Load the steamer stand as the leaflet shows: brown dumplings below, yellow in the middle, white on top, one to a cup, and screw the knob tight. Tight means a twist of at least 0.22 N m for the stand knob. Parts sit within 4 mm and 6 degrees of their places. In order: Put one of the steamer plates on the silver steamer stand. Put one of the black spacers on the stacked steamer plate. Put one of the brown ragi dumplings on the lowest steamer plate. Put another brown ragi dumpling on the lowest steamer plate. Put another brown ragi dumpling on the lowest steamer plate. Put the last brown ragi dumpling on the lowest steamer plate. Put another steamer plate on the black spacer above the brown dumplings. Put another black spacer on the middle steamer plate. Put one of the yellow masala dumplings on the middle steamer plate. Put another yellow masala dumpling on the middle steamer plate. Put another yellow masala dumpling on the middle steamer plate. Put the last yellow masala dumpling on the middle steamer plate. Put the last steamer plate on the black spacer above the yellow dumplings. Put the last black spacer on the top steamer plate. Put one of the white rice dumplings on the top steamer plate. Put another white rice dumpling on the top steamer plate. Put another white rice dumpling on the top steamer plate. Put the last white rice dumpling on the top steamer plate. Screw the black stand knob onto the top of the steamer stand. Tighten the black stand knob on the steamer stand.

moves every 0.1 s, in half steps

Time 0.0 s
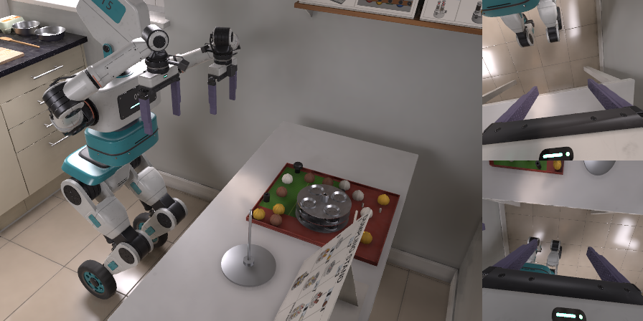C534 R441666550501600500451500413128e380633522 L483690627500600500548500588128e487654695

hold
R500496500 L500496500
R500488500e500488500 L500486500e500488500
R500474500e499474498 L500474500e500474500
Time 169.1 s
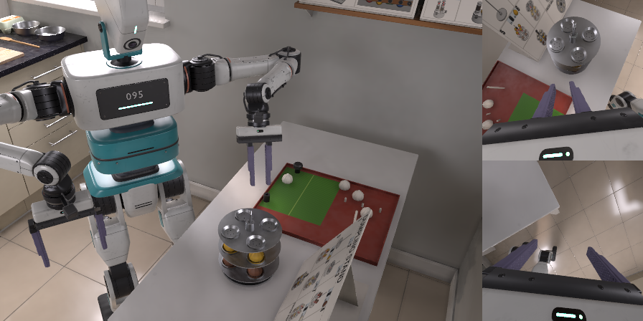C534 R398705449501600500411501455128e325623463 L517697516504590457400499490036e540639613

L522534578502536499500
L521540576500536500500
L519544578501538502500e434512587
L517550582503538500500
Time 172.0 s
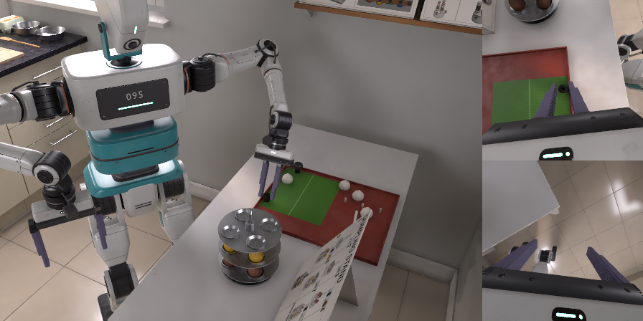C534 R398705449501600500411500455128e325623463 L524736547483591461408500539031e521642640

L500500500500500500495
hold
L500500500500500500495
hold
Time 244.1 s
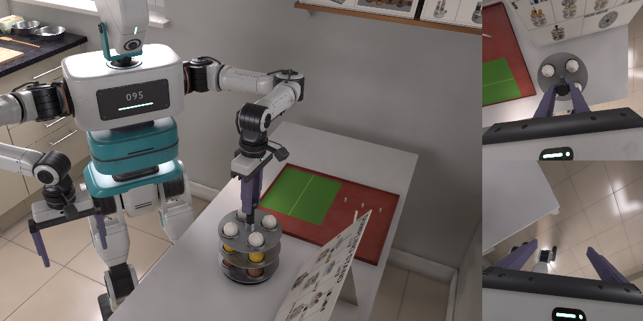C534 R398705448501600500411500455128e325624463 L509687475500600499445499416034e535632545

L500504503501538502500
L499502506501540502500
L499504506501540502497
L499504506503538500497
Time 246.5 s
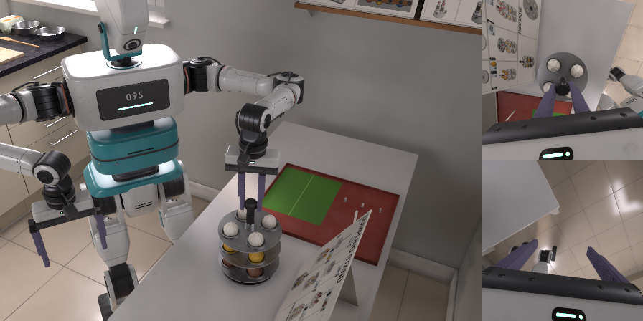C534 R398705448501600500411501455128e325624463 L508687475500600500401500516034e535633545

L500504503501536502500
L500504503501538502500
L500504503500538500497
L500504503502538499497
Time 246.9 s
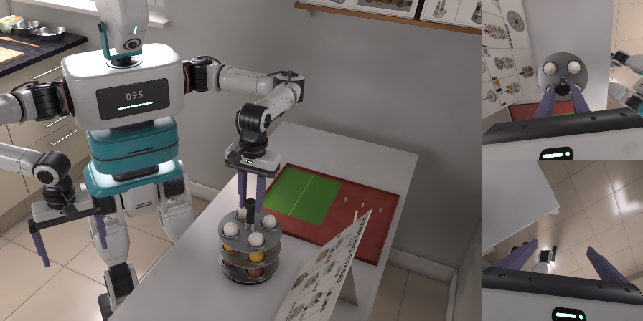C534 R398705448501600500411500455128e325624462 L508687475500600500409500542034e535633545

L500504503503538500500
L500504503501536502500
L500502503501536502500
L500502503503538500500
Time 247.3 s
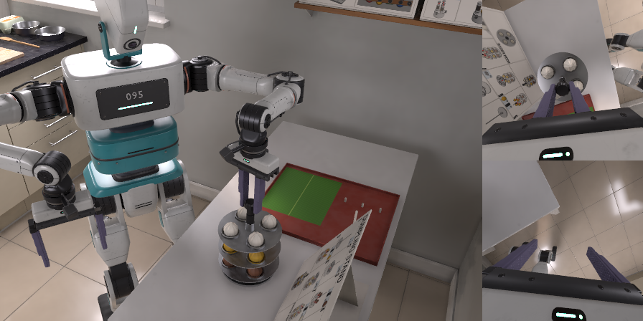C534 R398705449501600500411501455128e325624462 L508687475500600500422500563034e535633545

L500502503502538499497
L500502503500538500500
L500502503501538502500
L500502503501536502500
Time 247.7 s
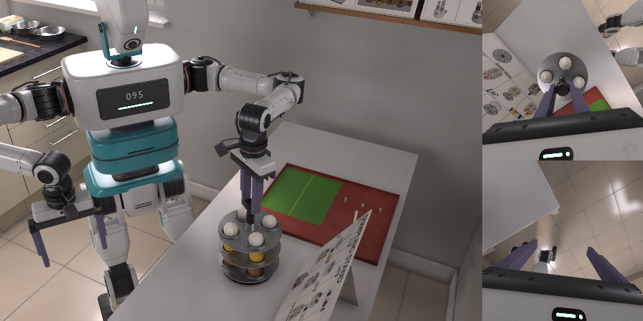C534 R398705448501600500411501455128e325624462 L508687475500600500446500584034e535633545

L500502503500536500497
L500502503500538500500
L500502503503538500500
L500502503502538499497
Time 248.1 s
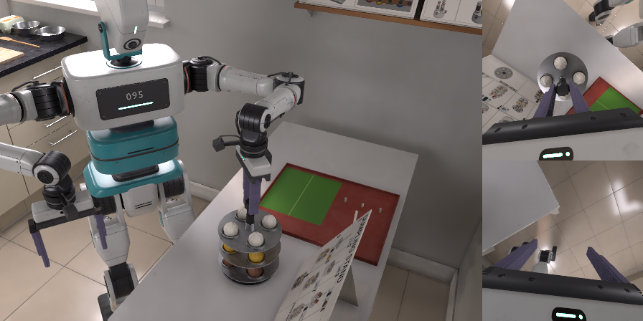C534 R398705448501600500411500455128e325624462 L508687475500600500472500596034e535634544

L500502503500538500500
L500502503501538502500
L500502503501536502500
L500502503500536500500
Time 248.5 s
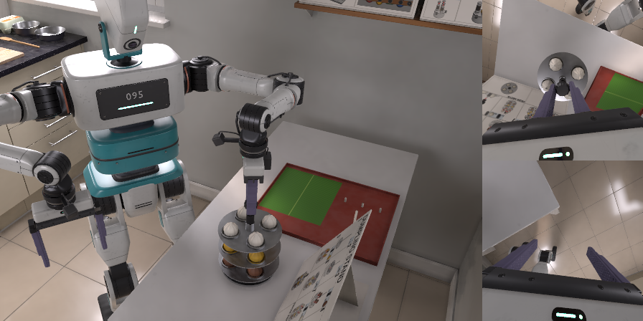C534 R398705448501600500411501455128e325624462 L508687476500600500496500600034e535634545

L500502503502538499500
L500502503502538499500
L498502501500538500500
L498502501501538502500
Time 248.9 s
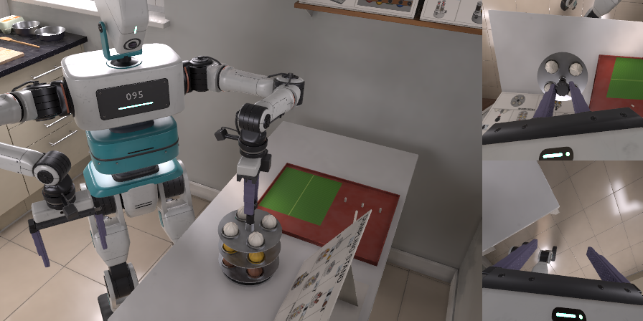C534 R398705448501600500411500455128e325624462 L508687476500600500528500596034e535634544

L500502503501538502497
L500502503500536500500
L500502503502536499500
L500500503500538500500
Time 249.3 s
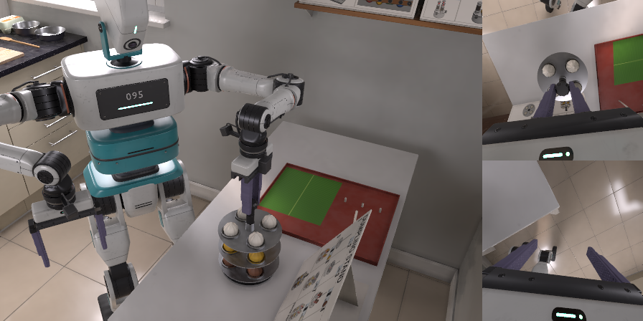C534 R398705448501600500411501455128e325624462 L508687476500600500553500585034e535634544

L500500503500538500500
L500500503502538499500
L500500503502538499500
L500500503501536502500
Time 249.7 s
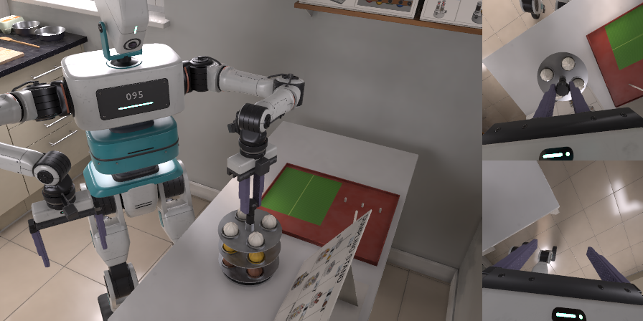C534 R398705448501600500411500455128e325624462 L508687476500600500575500566034e535635544

L500500503501536502500
L500500503502538499500
L500502503502538499500
L500502503500538500500
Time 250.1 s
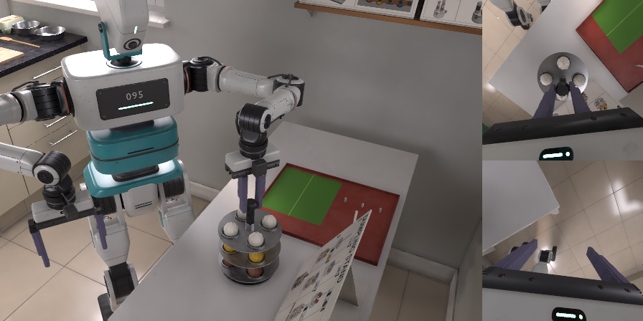C534 R398705448501600500411500455128e325624462 L508687476500600500590500543034e535635544

L500502503500538500500
L500502503502538499500
L498502501502536499497e498494497
L500502503500536500500
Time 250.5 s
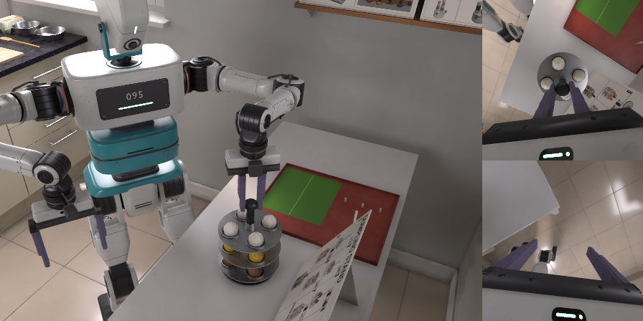C534 R398705448501600500411500455128e325624462 L508687476501600500598499520034e535635544

L501502502500536500500
L501502502503530500500
L501502502503522500500
L501502502500512500500
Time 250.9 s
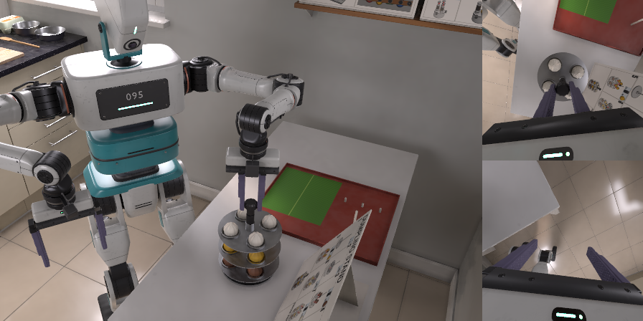C534 R398705449501600500411501455128e325624463 L508687476500600500600500494034e535635544

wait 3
L501502502500500500497
L501502502500500500497
hold
hold
L501502502500500500513
hold
hold
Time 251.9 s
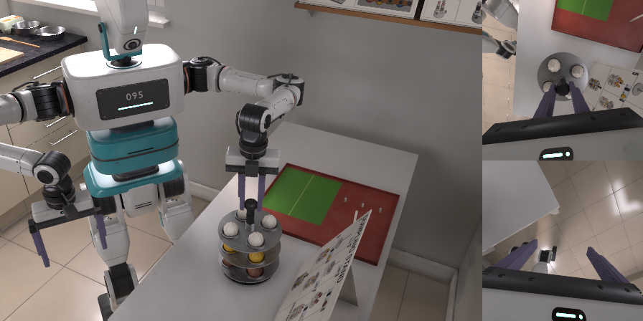C534 R398705448501600500411501455128e325624463 L508687476500600500600500492034e535635544

hold
hold
hold
L499498498500486500500
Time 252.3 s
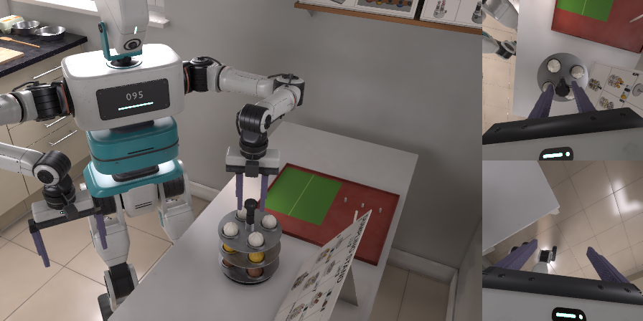C534 R398705449501600500411500455128e325624463 L508687477500600500600500492047e535635545

L500498500500466500500
L500500500500440500500
L500500500500414500500
L499500498500398500500
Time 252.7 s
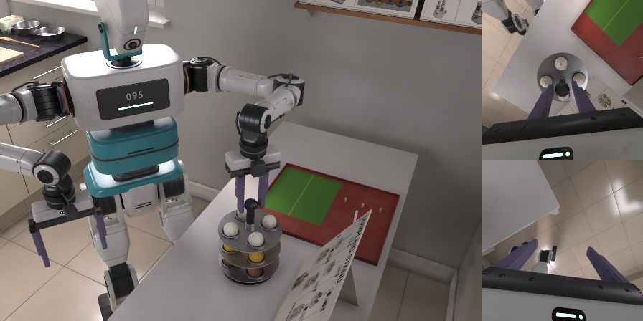C534 R398705449501600500411500455128e325624463 L508687476500600500589500545047e535635545

L499500498500394500500
L500500500500394500500
L500500500500394500500e499492498
L500500500500394500500
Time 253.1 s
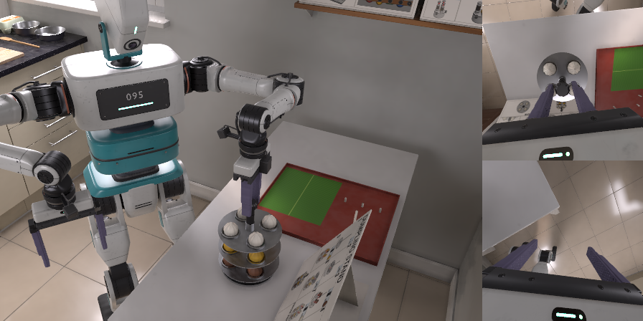C534 R398705449501600500411500455128e325624463 L508687476500600501529499596047e535634544

L500500500500394500500
L501500502500394500500
L501500502500394500500
L500498500500394500500
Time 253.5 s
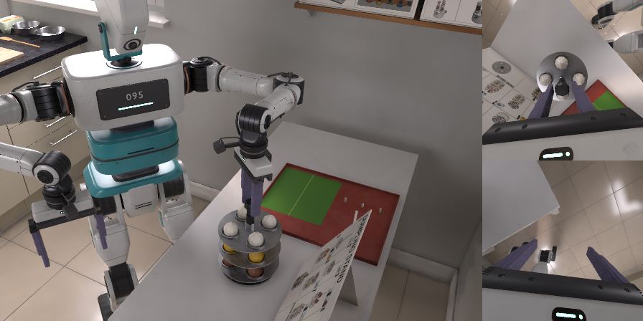C534 R398705449501600500411500455128e325624463 L508687476500600501451499587047e535634545

L500498500500394500500
L500500500500394500500
L500502500500394500500e501492504
L500502500500394500500
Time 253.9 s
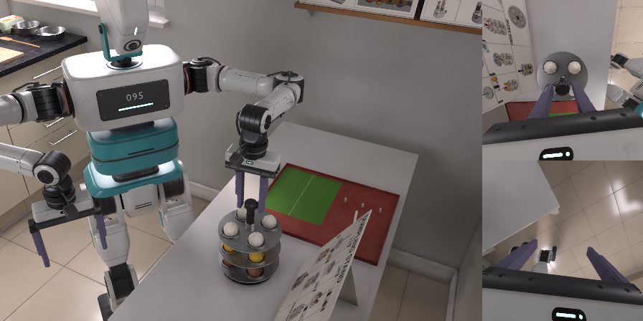C534 R398705449501600500411500455128e325624463 L508687475499600501403499525047e535633545

L500498500499394498500
L500498500499394498500
L501500502500394500500
L500502500500394500500
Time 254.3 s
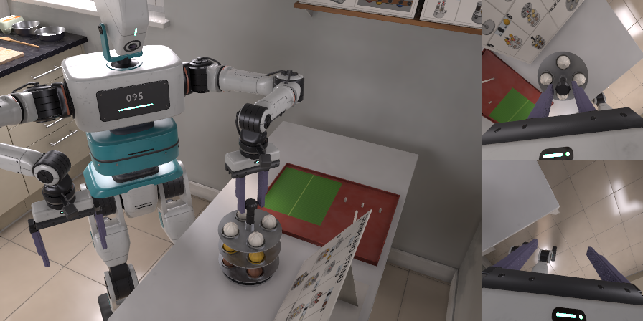C534 R398705448501600500411500455128e325625463 L508687476500600500410500456047e535632545

L500500500500394500500
L500500500500394500500
L500500500500394500500
L500500500500394500500
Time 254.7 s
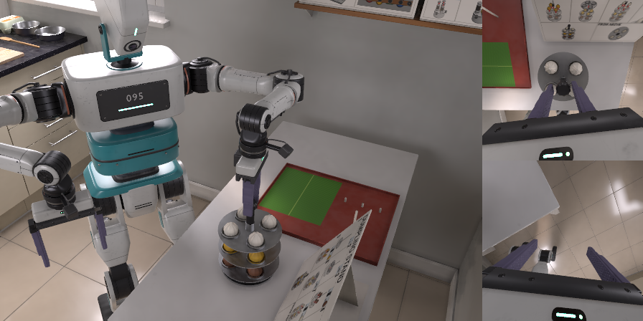C534 R398705449501600500411500455128e325625463 L509687476500600500480500402047e535632545

L500500500500394500500e500490500
L500500500500394500500
L500502500500394500500
L500502500500406500500
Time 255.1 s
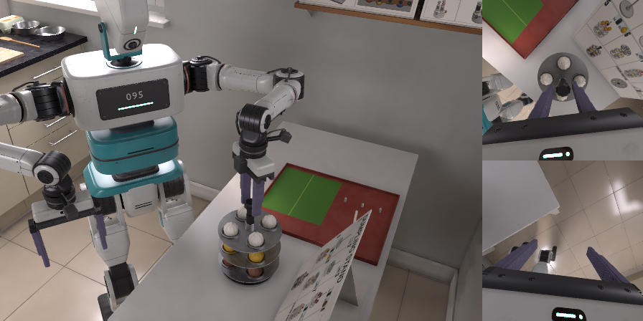C534 R398705449501600500411501455128e325624462 L509687476500600500549500413047e535630545

L500500500500426500500
L500500500500454500500
L500500500500480500500
hold
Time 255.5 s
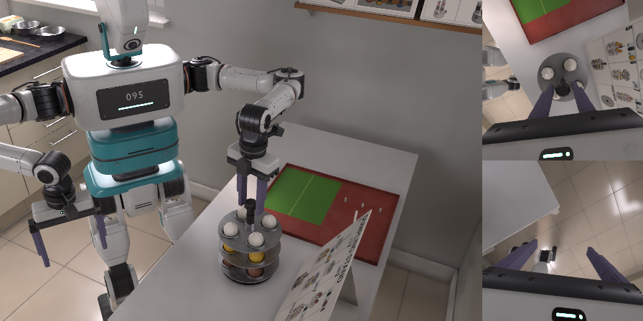C534 R398705449501600500411500455128e325624463 L508687476501600500578499437047e535630545

hold
L499500498500502500497
hold
L500500500
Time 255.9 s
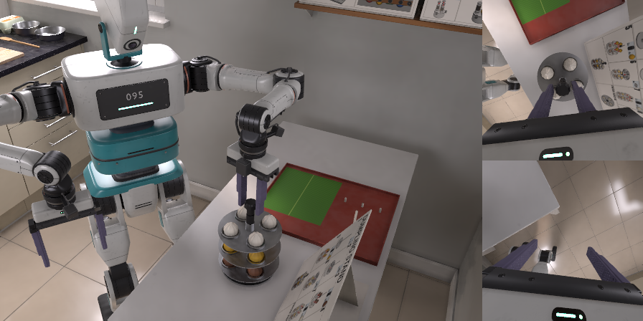C534 R398705449501600500411500455128e325624463 L508687476501600500577499437047e535630545

L501500502500500500497
hold
L500500500500500500497
hold
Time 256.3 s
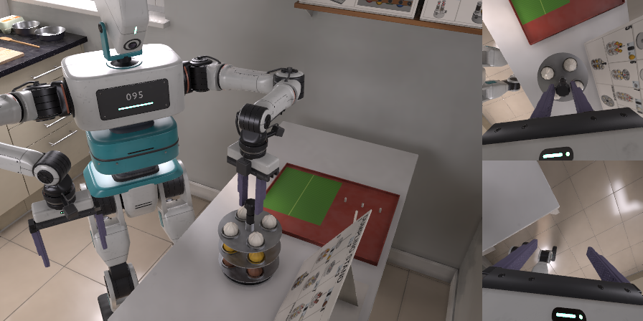C534 R398705449501600500411500455128e325624463 L508687476501600500577499437041e535630545

L500500500500500500497
hold
L500500500500500500497
hold
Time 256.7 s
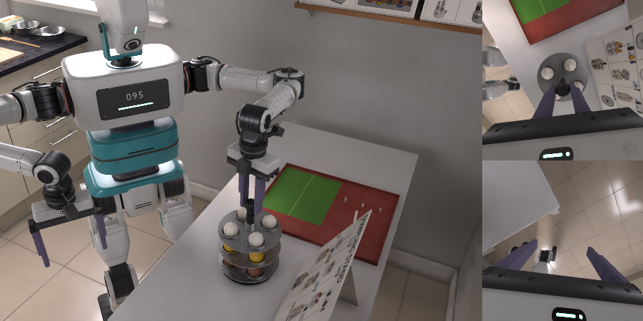C534 R398705449501600500411500455128e325624463 L509687476501600500577499437035e535630545

L498500501500500500497
hold
L498500501501500502497
L498500501501500502497
L498500501500500500497
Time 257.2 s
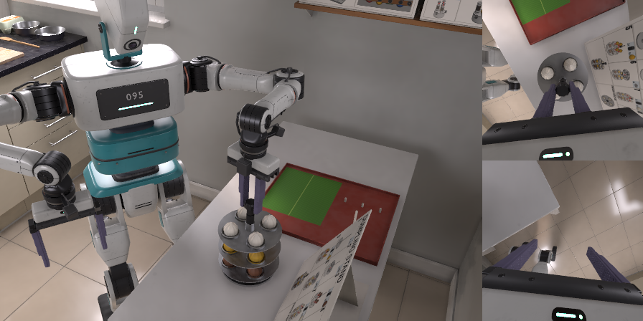C534 R398705448501600500411500455128e325624463 L509687476500600500577500437035e535630545

L498500501500500500497
L498500501500500500497
L498500501500500500497
L498500501500504500497
L498500501500512500497
L500500500500522500497
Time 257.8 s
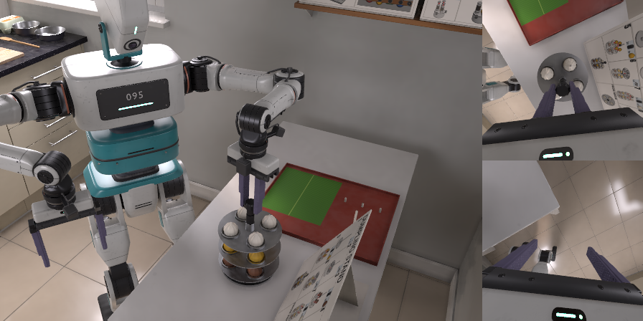C534 R398705448501600500411500455128e325624463 L509687476500600500575499434035e535630545

L500500500500532500497
L500500500500536500497
L500500500500538500497
L500500500500538500497
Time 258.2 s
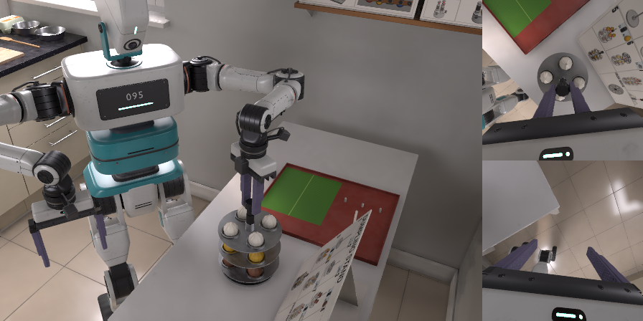C534 R398705449501600500411500455128e325624463 L509687476500600499555499417035e535631545

L500500500500538500497
L500500500500538500497
L500500500500538500497
L500500500500536500497
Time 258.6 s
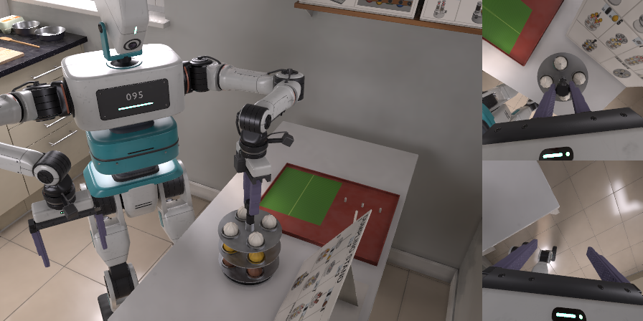C534 R398705449501600500411500455128e325624463 L509687476500600499532499405035e535631545

L500500500500536500497
L500500500500538500500
L499500498500538500497
L499500498500536500497
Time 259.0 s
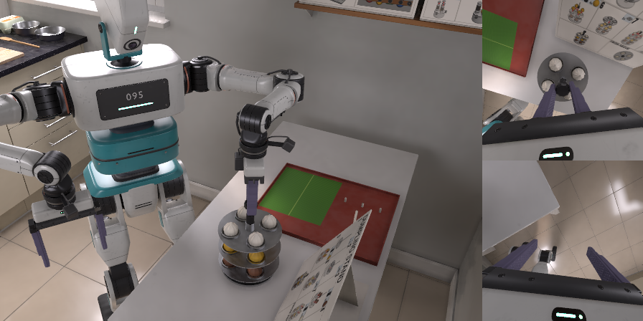C534 R398705449501600500411500455128e325624463 L509687476500600500501500400035e535632545

L500500500500536500497
L500500500500538500500
L500500500500538500497
L499500498500538500497
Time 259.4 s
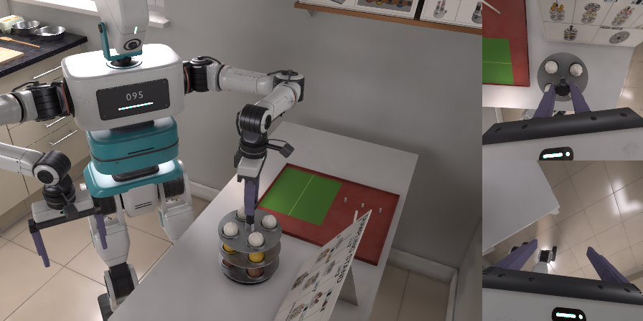C534 R398705449501600500411500455128e325624463 L509687475500600499472499404035e535632545

L499500498500538500500
L499500498500536500500
L500500500500536500500
L500500500500538500500
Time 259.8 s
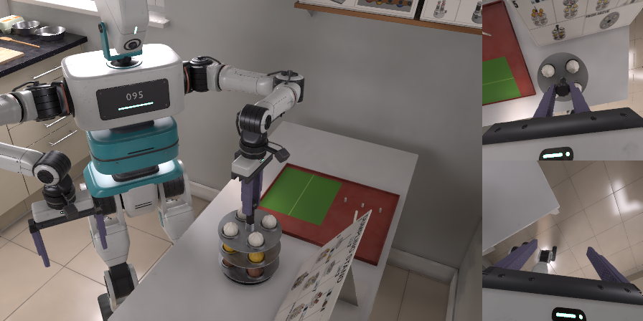C534 R398705449501600500411500455128e325624463 L509687475500600500446499416035e535632545

L500500500500538500500e499494498
L499500498500538500497
L499500498500536500500
L499500498500536500500
